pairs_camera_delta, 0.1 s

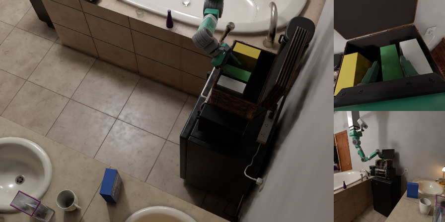R 319 -196 1690, 71 57 41, -43 81 -39, 59. Base. Camera 1845, -3 -45 -89

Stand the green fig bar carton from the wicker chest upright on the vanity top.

position x=+3 y=+8 z=+12 rotation rx=-0.1 ry=+0.0 rz=+0.1 | base forward=+0 left=+0 turn_left=+0.0
